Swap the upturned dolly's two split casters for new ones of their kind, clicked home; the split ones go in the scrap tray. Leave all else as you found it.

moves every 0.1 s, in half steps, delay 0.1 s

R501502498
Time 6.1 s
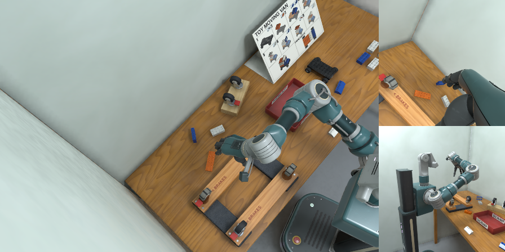C563 R502771351500600500414500550096t515488623i521606624m504606625r487607622l472604602e574753398

Rm500498500
Ri498500500m500481499r500489501l500498501
Ri496500500m500456485r500458494l502476507
Ri495500500m502444462r502436467l506446496
Ri496500500m502457456r503447447l507438468
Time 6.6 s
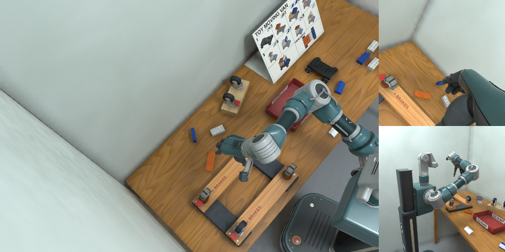C563 R502771351500600500414500550081t515488623i518606624m504563611r488565615l474579609e574753398

Rm502480467r502475452l504460454
Rm501495486
Rm500499493l501500485
Rm500500495r500500498l501500497
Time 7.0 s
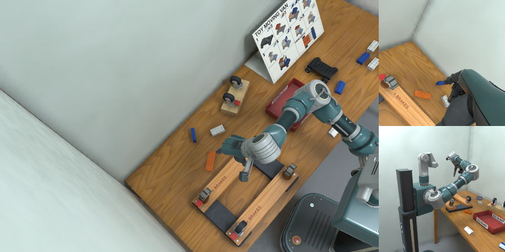C563 R502771351500600500414500550072t515488623i515605624m506543578r490540567l478539564e574753398

R503498499l501500498
R503490499e500490500
R501482498r500500499l500500498e500480500
R502474496l500500498e500470500
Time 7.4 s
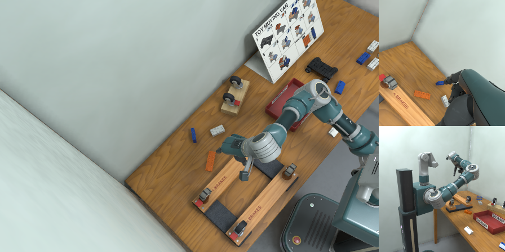C563 R502769351500600499414500550072t515488623i515605624m506543574r490540566l479539562e574751398

R502466496e500464500
R501456498e501458498
R501450498e500456496
R501456498e499458497
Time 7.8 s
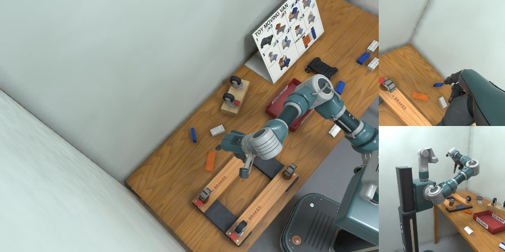C563 R502759351500600500414500550072t515488623i515605624m506543574r490540566l478539560e574742398

R501458498e500458500
R501460498e500458500
R503460497e500458500
R503460497e500458500
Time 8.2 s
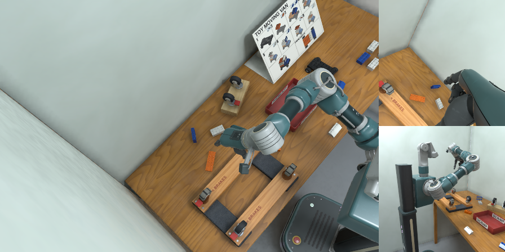C563 R502750351500600500414500550072t515488623i515605624m506543574r490540566l478539560e574733398

R501458498e500458500
R501460498e500458500
R501460498e500458500
R501462498e500460500
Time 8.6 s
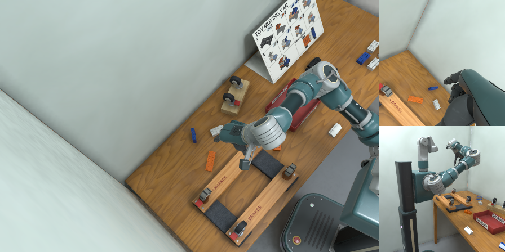C563 R502741351500600500414500550072t515488623i515605624m506543574r490540566l478539560e574724398

R501464498e500462500
R502466496e500462500
R503460497e500460500
R503460497e500460500
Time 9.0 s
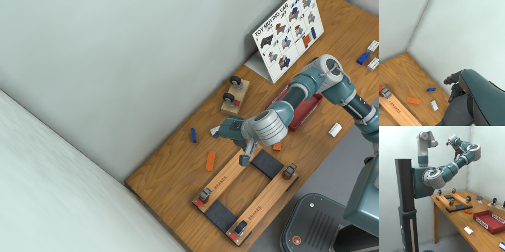C563 R502732351500600500414500550072t515488623i515605624m506543574r490540566l478539560e574715398

R501462498e500460500
R501462498e500460500
R501460498e500460500
R502462496e500460500
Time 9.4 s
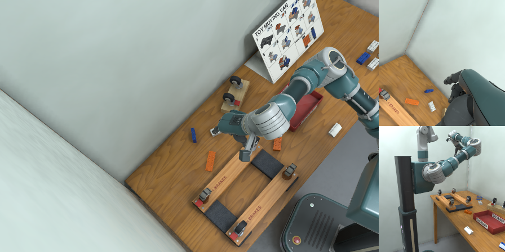C563 R502723351500600499414500550072t515488623i515605624m506543574r490540566l478539560e574706398

R502462496e500460500
R503462499e500460500
R503462499e500462500
R501462498e500462500
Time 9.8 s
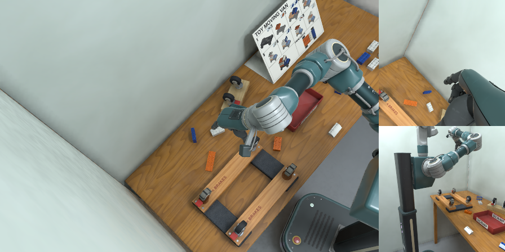C563 R502715351500600500414500550072t515488623i515605624m506543574r490540566l478539560e575698398

R502464496e500462500
R502470496e499464502
R501480498e498472504
R501488498e498484504
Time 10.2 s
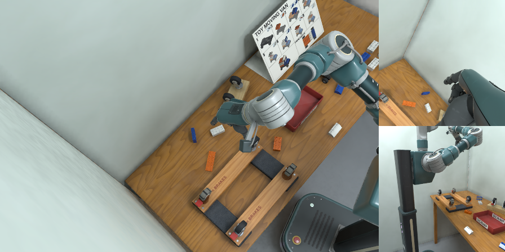C563 R502708351500600500414500550072t515488623i515605624m506543574r490540566l478539560e574690398

hold
hold
hold
hold
hold
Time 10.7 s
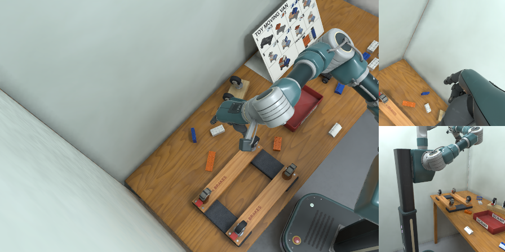C563 R502707351500600499414500550072t515488623i515605624m506543574r490540566l478539560e574690398

B500502502
B501512508
B501526517
B502540526
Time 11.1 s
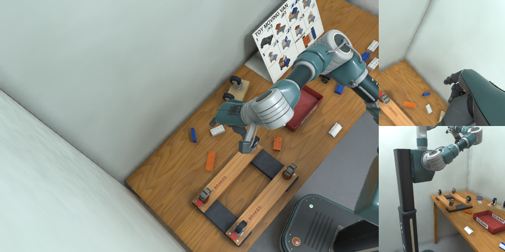C563 R499707345499600499413500548072t515488623i515605624m506543574r490540566l478539560e569690393

B502547531
B502548531
B502542528
B501531521
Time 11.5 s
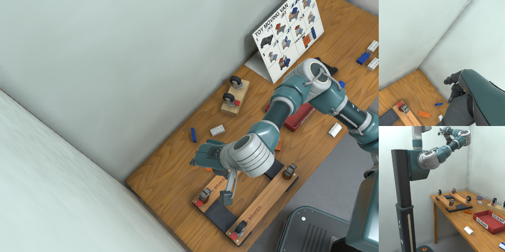C563 R485707314500600500408500540072t515488623i515605624m506543574r490540566l478539560e552690370

B501516511
R506500505
hold
hold
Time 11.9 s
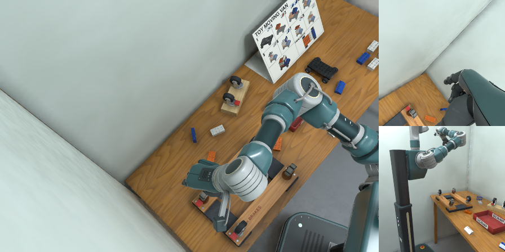C563 R483707309500600500408500538072t515488623i515605624m506543574r490540566l478539560e548690365

hold
hold
hold
hold
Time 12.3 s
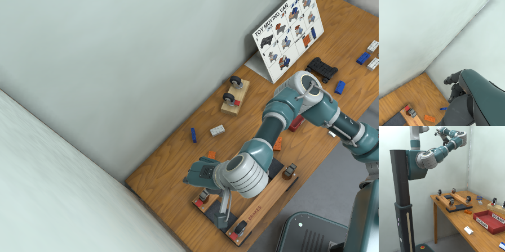C563 R483707309500600499408500538072t515488623i515605624m506543574r490540566l478539560e548690366

hold
R502502496
R503506493496498498500
R504514486488498497500
R505522478481496494500
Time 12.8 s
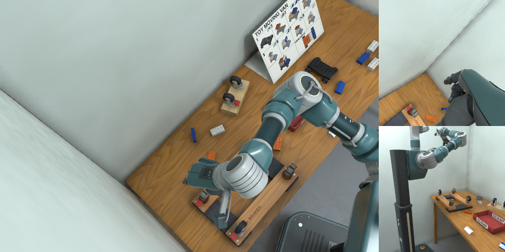C563 R483709307501600496407502537072t515488623i515605624m506543574r490540566l478539560e548691366

R508528468475494493500e494522513
R512532459467494490500e496526518
R518536451458494486500e493536521
R523534444451494482500e492546523
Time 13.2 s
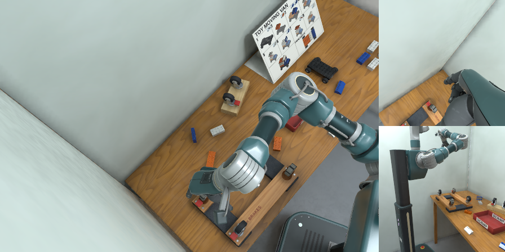C563 R486715298509596472407518531072t515488623i515605624m506543574r490540566l478539560e546697370

R529530441444496477500e493554525
R536522435438496472500e494562528
R542510436430500466500e495570531
R547496440423504461500e499580532
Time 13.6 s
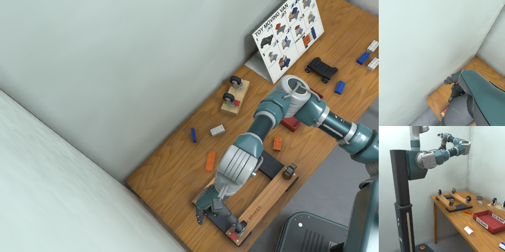C563 R493719284527570433413547513072t515488623i515605624m506543574r490540566l478539560e545710375

R549480450420506453500e505582533
R546464461415508444500e508588530
R540448479412510436500e515594531
R530436501412512427500e522596530
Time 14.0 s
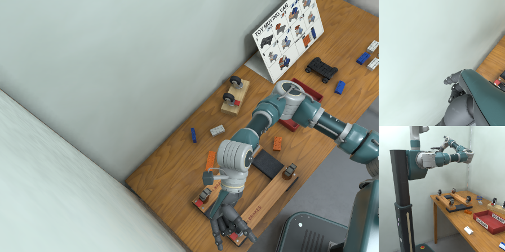C563 R503709274537505407437575479072t515488623i515605624m506543574r490540566l478539560e547729382

R517430525411512420500e531598529
R499432550411510411500e539606526
R481444575411508405500e544604520
R465464596412508399500e555602520
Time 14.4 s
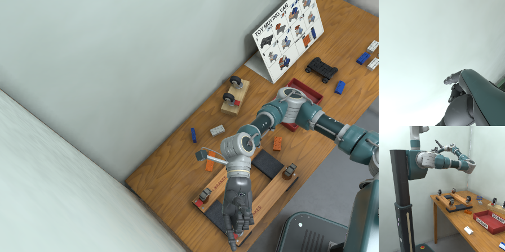C563 R502691286507431428484570431072t515488623i515605624m506543574r490540566l478539560e555749388

R453488613412504394500e564600518
R444518624413500391500
R439554626414498389500
R445590622415496387500
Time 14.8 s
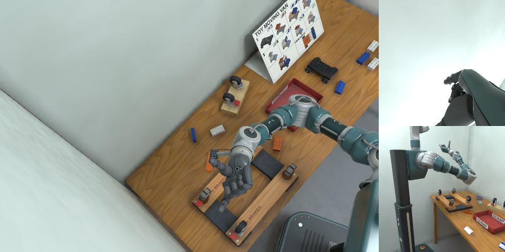C563 R488694314440422480518511402072t515488623i515605624m506543574r490540566l478539560e570769391

R455622609415496387500
R469648598417496388500
R481668586424500391500e591550502
R494676581439508398500e585534506
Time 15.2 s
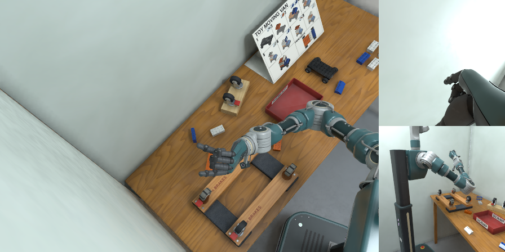C563 R479727338401490508499442419072t515488623i515605624m506543574r490540566l478539560e589781393

R507678576458514404500e576516510
R522672573470514410500e568502515
R541662565480512414500e561492516
R561650554486508419500e556486517
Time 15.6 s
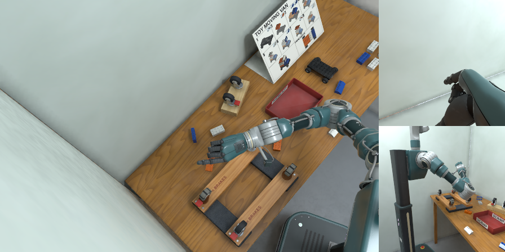C563 R484766355419557510450440438072t515488623i515605624m506543574r490540566l478539560e605783396

R578634542488502424500e552482517
R592616530489496427500e547478517
R600596521487494431500e543476517
R604576512487490437500e537476515
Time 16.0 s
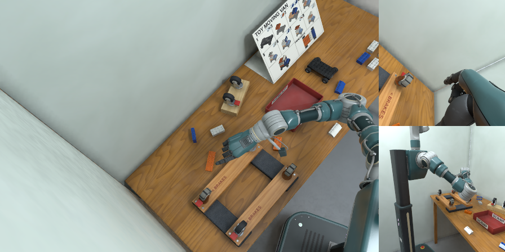C563 R504794362460592502425469442072t515488623i515605624m506543574r490540566l478539560e616778399

R605558506487488441500e534478513
R602542502489486447500e530476511
R595530499488486453500e526478510
R589518498488486459500e523480508
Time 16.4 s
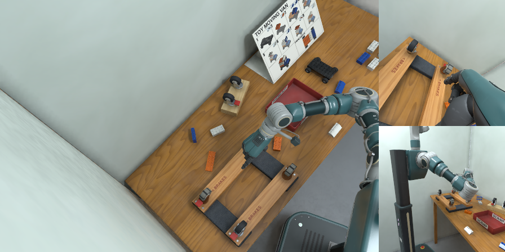C563 R528804363499599490424493436072t515488623i515605624m506543574r490540566l478539560e624774402

R580508499488486464500e518482508
R569500498490486469500e515482507
R558498498490488474500e513484506
R547496497492490479500e509488504
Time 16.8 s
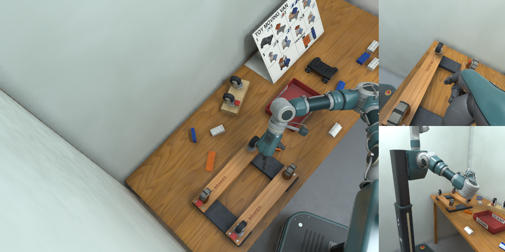C563 R545805362523596483430504429072t515488623i515605624m506543574r490540566l478539560e628770403

R536496499494492484500e507492503
R525496498496494489500
R514498498496498494500
hold
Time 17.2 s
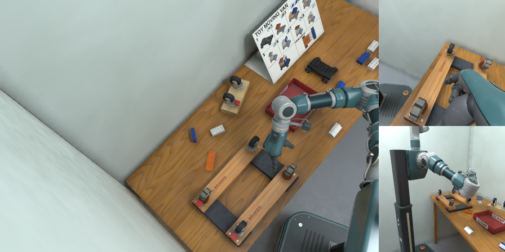C563 R551804362532593480434507426072t515488623i515605624m506543574r490540566l478539560e629768404

hold
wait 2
R502502496
hold
R502502496
